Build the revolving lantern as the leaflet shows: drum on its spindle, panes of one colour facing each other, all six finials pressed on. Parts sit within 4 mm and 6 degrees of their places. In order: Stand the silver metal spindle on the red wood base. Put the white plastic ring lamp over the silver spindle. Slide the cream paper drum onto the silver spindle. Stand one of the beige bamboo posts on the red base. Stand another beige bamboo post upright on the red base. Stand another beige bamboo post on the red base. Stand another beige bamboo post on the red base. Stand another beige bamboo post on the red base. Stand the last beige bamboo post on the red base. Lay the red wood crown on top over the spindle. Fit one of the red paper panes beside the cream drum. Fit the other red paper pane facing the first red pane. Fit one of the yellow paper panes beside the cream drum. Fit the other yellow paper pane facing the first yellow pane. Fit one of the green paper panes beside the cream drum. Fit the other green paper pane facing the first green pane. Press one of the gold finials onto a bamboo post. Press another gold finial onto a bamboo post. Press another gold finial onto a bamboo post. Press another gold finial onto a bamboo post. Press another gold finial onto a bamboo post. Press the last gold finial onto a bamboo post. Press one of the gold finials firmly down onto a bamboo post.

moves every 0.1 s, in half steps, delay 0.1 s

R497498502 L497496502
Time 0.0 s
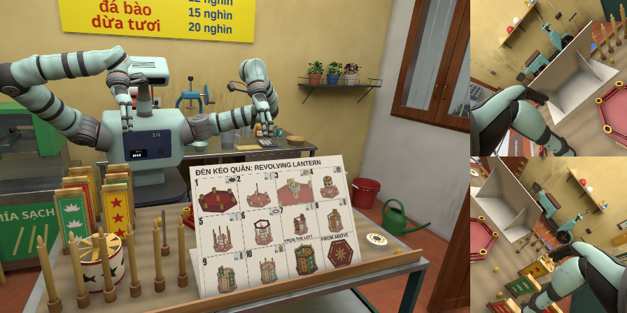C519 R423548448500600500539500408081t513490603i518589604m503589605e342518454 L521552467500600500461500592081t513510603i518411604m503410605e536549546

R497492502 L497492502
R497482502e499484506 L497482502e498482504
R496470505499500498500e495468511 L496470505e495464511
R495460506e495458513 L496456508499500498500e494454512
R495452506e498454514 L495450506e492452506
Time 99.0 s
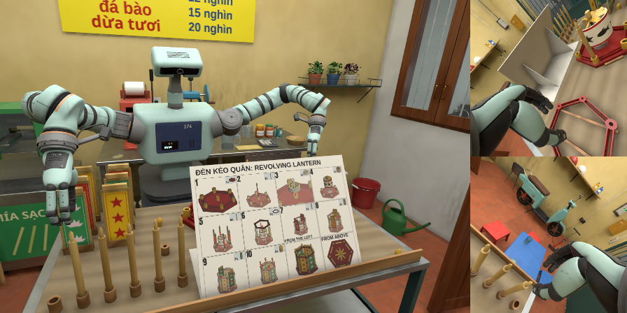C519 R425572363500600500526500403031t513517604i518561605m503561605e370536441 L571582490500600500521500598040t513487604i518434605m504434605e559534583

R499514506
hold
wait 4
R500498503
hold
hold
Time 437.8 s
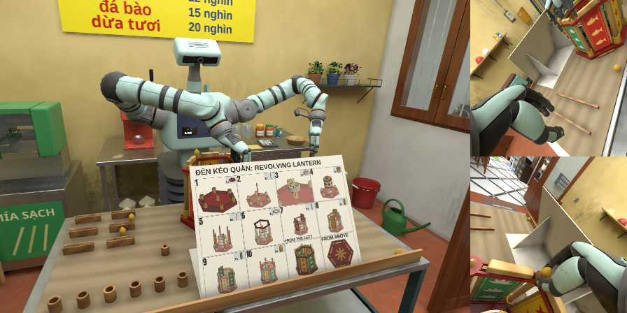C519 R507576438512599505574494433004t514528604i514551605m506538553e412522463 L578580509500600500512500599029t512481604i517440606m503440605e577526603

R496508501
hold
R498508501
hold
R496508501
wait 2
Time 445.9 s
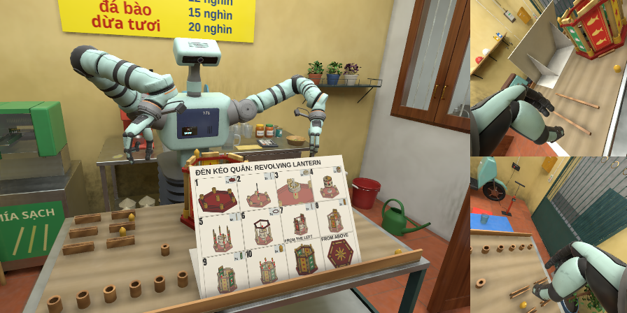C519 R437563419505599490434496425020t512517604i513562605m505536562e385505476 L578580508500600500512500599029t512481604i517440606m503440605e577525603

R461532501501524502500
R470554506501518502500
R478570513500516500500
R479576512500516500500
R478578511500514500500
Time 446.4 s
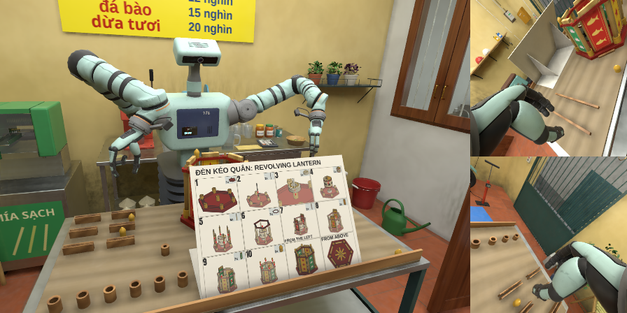C519 R429577420502599489420495440020t512517604i513563605m505536562e384510472 L578580508500600500512500599029t512481604i517440606m503440605e577525603

R477580509500514500500
R477578509500514500500
R478580511500514500500
R481578511500512500500
R486570508499508498500
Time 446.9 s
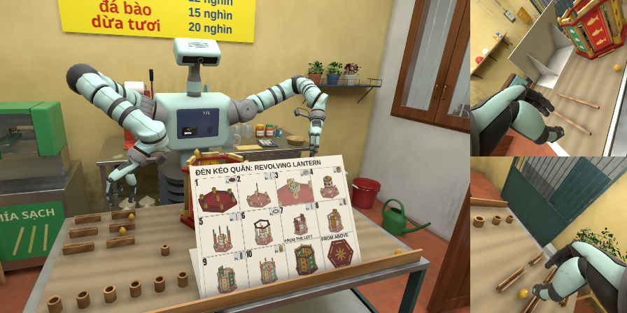C519 R423600422500599489413495451020t512517604i513563605m505536562e386521466 L578580508500600500512500599029t512481604i517440606m503440605e577525604

R491558504499504498500
R493544505
R496530505
R498514504
hold
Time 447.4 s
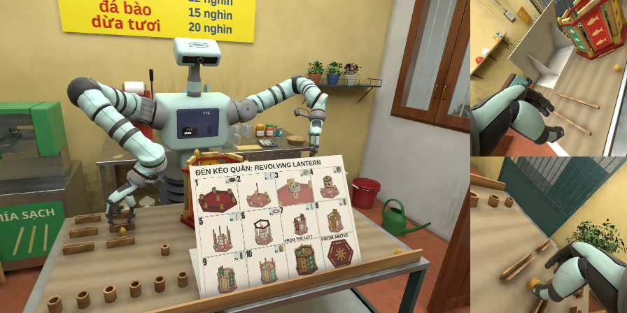C519 R421614423500599488412495454020t512517604i513563605m505536562e387528463 L578580508500600500512500599029t512481604i517440606m503440605e577525603

hold
R498498501i500499500
R500502503
R498506504t501501500
R498508504t501504500i500496500
R500508503t500501500i499499500
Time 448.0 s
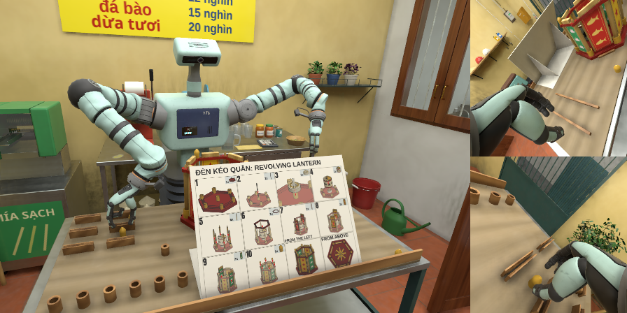C519 R421615424500599488412495454020t513517604i513562605m505536562e388529462 L578580508500600500512500599029t512481604i517440606m503440605e577525604

R500506503500502500500
R498508504t499500500
R498508504t500500501
R498508501t500501500i500499500
R498508501
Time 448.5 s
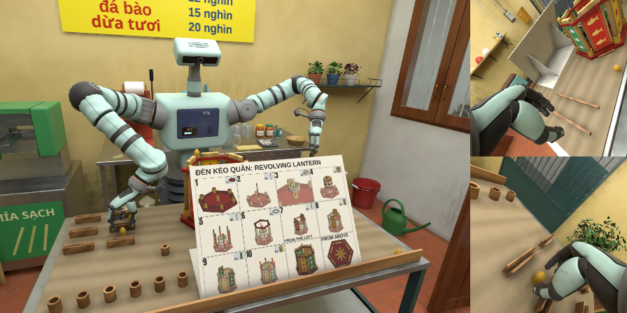C519 R422618424500599488411495455018t512518605i512561605m505536562e389530461 L578580508500600500512500599029t512481604i517440606m503440605e577525604

R497508502
R497508502
R498508501
R498506501
R498502501
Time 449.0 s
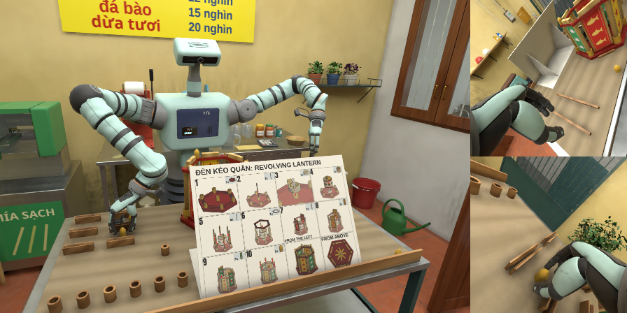C519 R422621424500599488411495454017t513519604i513560605m505536562e389532461 L578580508500600500512500599029t512481604i517440606m503440605e577525604

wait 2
Rt500501500i500498500
Rt500507500i500492500
Rt500511500i501488500
Rt500503499i500496499
Rt500499500i500497500
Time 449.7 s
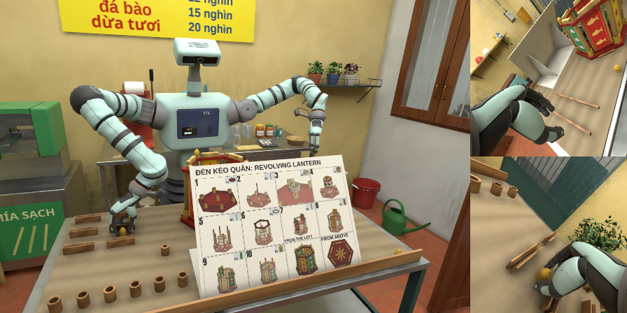C519 R422622424500599488411495454006t513526605i513553606m505536562e389532461 L578580508500600500512500599029t512481604i517440606m503440605e577525604

Rt500502499i500495499
Rt501507499i501491498m500500498
Rt501511498i502489497m501500497
hold
Rt501510497m500500497
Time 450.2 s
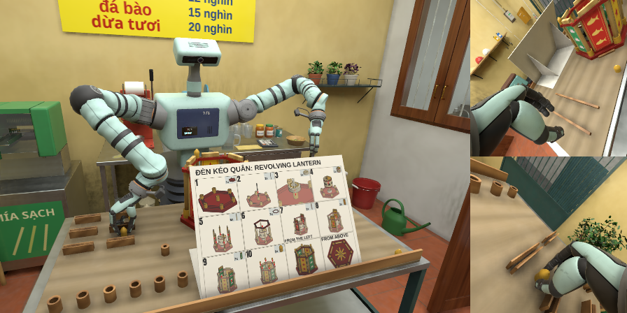C519 R422622424500599488411495454005t513525604i513550605m505537560e389532461 L578580508500600500512500599029t512481604i517440606m503440605e577525604

Rm500500497
hold
Rm500500497
hold
hold
R498488501m500500498
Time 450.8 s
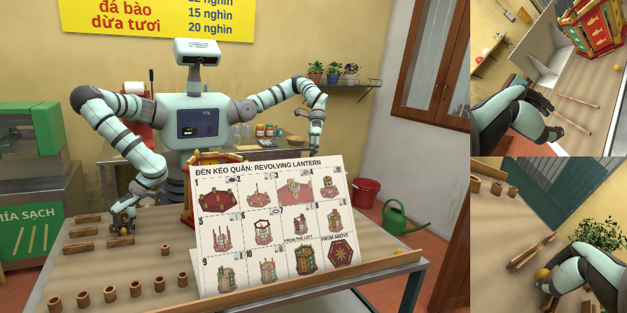C519 R422622424500599488411495454005t513526604i514550606m505537555e389532461 L578580508500600500512500599029t512481604i517440606m503440605e577525604

R500474503
R500462503
R500452503500498500500m500501499
R504440502500496500500
R508432504500494500500
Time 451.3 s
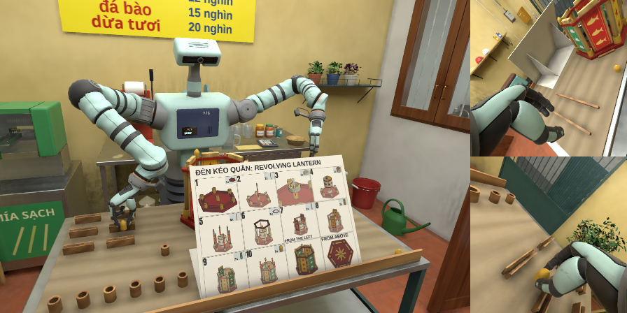C519 R422612424500599488412495453005t513526604i514550606m505537553e387525463 L578580508500600500512500599029t512481604i517440606m503440605e577525604

R514428502500490500500
R520430498500486500500
R523430498501484502500
R523430498500484500500
R522430499500484500500
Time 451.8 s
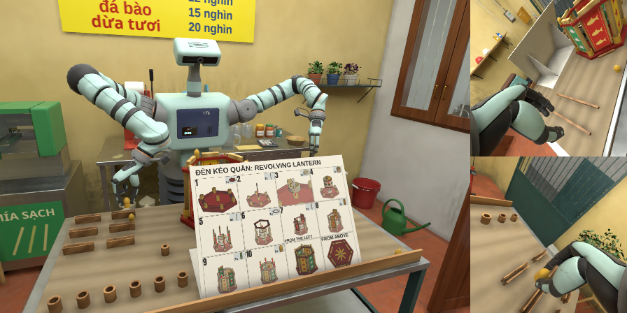C519 R428593424502599489418495443006t513526604i514550606m505538553e386515469 L578580508500600500512500599029t512481604i517440606m503440605e577525603

R519430499500484500500
R519432499500484500500
R523432498500484500500
R529434499500484500500
R534442503500484500500
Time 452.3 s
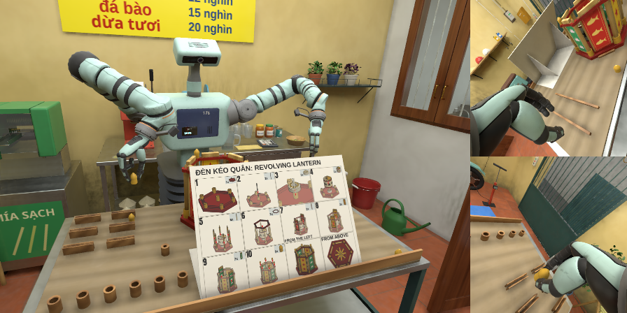C519 R435573424504599489429495430005t513526604i514550606m505538553e386507474 L578580508500600500512500599029t512481604i517440606m503440605e577525603

R546458506500480500500
R557472508500478500500
R565484508499476498500
R568494506499474498500
R568498506500474500500
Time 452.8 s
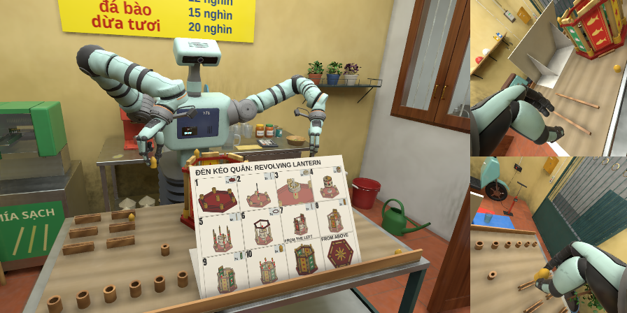C519 R450566425506599490444495418005t513526604i514550606m505538553e394504474 L578580509500600500512500599029t512481604i517440606m503440605e577525603

R569500507500474500500
R569500510499474498500
R570498512499474498500
R570498512500474497500
R566500510500474497500
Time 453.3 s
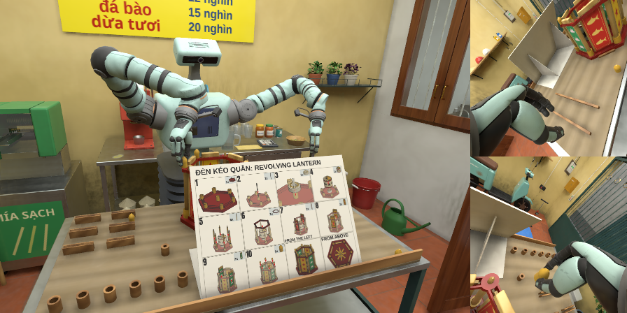C519 R471567428507599492466495406005t513526604i514550606m505538553e406505472 L578580508500600500512500599029t512481604i517440606m503440605e577525604

R555506508499480498500
R540512504499486498500
R524516503
R511516505
R502508503
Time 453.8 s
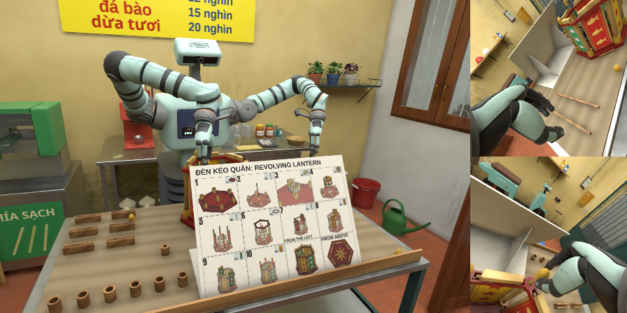C519 R483570430509599493479495402005t513526604i514550606m505538553e413508471 L578580508500600500512500599029t512481604i517440606m503440605e577525604

hold
hold
hold
R496498501
R493500500499500498500
R490500500
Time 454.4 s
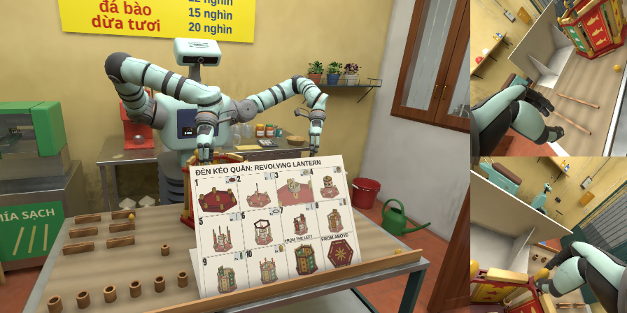C519 R483571430509599492479495402005t513526604i514550606m505538553e413509470 L578580508500600500512500599029t512481604i517440606m503440605e577525604

R490500500
hold
R497500502
R498502504
R498502504
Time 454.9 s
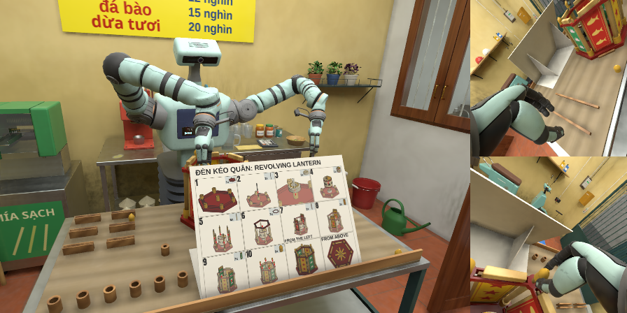C519 R483572430510599492479494402005t513526604i514550606m505538553e412509470 L578580508500600500512500599029t512481604i517440606m503440605e577525604

R498502501
R497502500
R496504501
R496504501t502509498m500500499
R496502501
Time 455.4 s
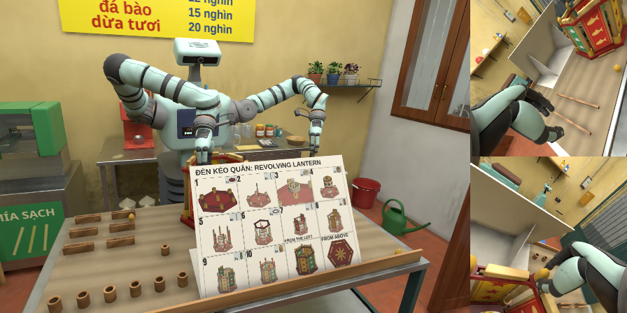C519 R483574430510599492479494402005t513526604i514550606m505538553e412510470 L578580508500600500512500599029t512481604i517440606m503440605e577525604

R497502502
R497502502
R497502502
R497502502
hold
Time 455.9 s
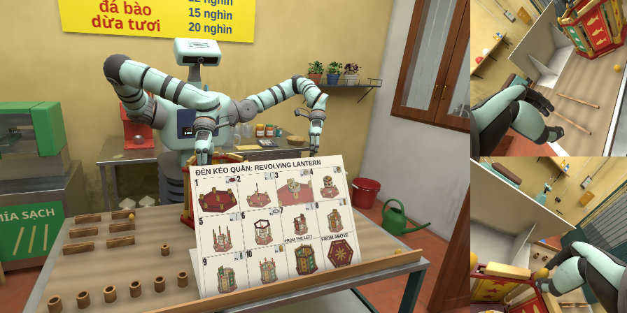C519 R483575430510599492479494402005t514526604i514550606m505538552e412510469 L578580508500600500512500599029t512481604i517440606m503440605e577525604

R496500501
hold
hold
R498498501
Rt500511497i501488496
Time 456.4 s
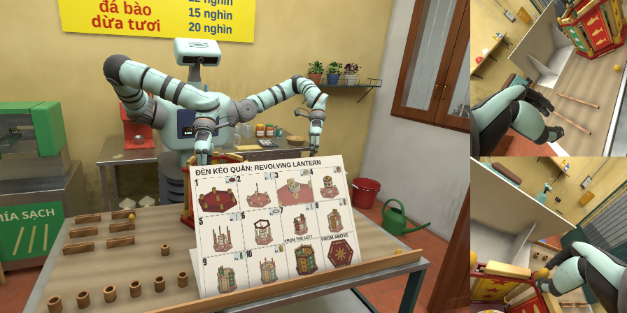C519 R483575430510599492479495402005t514526604i514550606m505538552e412510469 L578580509500600500512500599029t512481604i517440606m503440605e577525603

R497502502t501516494i502483493m500500501
R497504502t501517494i503483493
R496506501t501518494i503482493
hold
R497506500
hold
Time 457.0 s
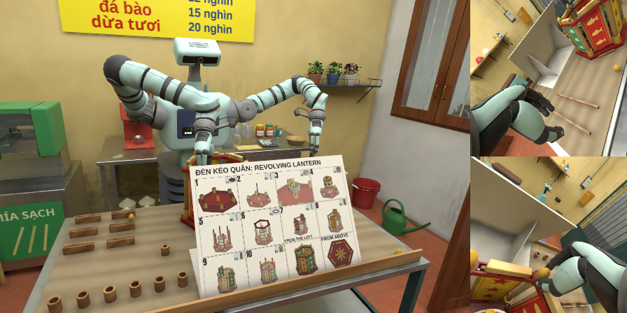C519 R482576430510599492479494402004t513527604i513550605m505538553e412511469 L578580509500600500512500599029t512481604i517440606m503440605e577526603

R497506500
R497506500
hold
R497506500
hold
hold
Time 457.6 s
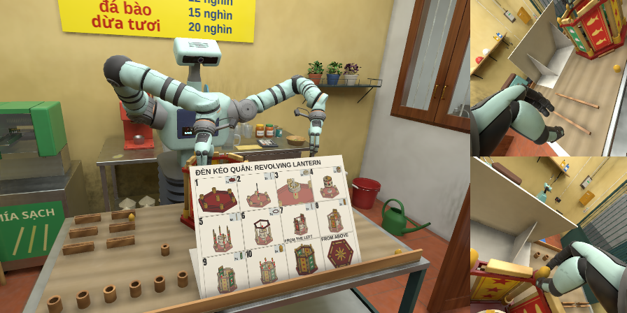C519 R483576430510599492479494402004t513527604i513550605m505538553e413511469 L578580509500600500512500599029t512481604i517440606m503440605e577526603

R497506502
hold
R497506500
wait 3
R497504500t501515495i503484494m500500499
R497502500t501513496i502485495
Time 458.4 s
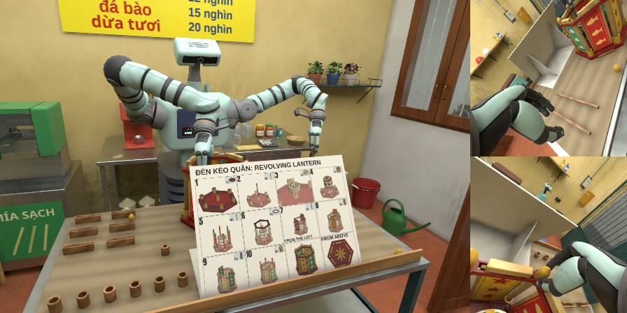C519 R482576430510599492479494402004t513527604i513550605m505538553e413511469 L578580509500600500512500599029t512481604i517440606m503440605e577526603

R497500500i502486495
R498498501t501512496i502487495
R497496502
R497496502t501511497
R497494502i502488496
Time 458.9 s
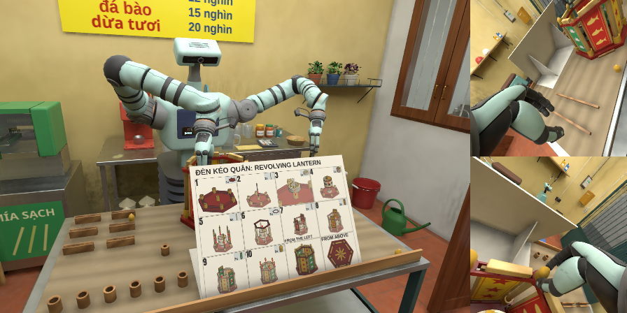C519 R482576430510599492479495402004t513527604i514549605m506538552e412511469 L578580508500600500512500599029t512481604i517440606m503440605e577525603

Ri501488496
R498494501i501489496
hold
hold
hold
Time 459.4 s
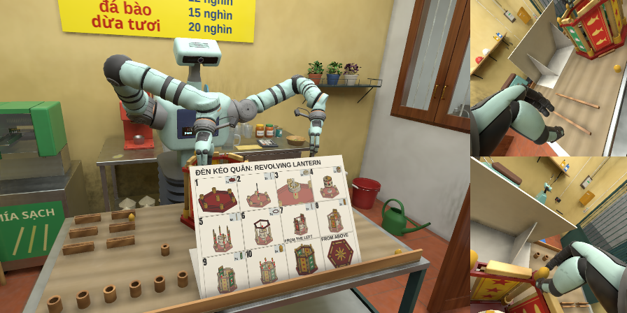C519 R483575430510599492479494402005t513526604i514549605m506538552e412510469 L578580508500600500512500599029t512481604i517440606m503440605e577525604

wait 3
R496498501
R497500502
R497500502
R496500501
hold
hold
